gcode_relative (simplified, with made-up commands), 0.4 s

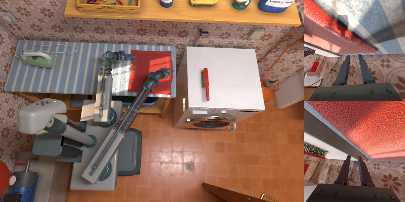R 509 580 64, 56 57 -61, -77 62 -12, 23. L 200 693 68, 69 43 -59, -68 67 -30, 26. Camera 348 -144 1400, 1 33 -95, 100 3 2

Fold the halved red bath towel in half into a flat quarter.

T1 G91 G1 X1.6 Y5.3 Z-7.0 A-39.5 B-16.0 C27.5 S23.3
T2 G91 G1 X1.8 Y-30.2 Z-2.4 A-39.4 B-9.3 C24.6 S26.1
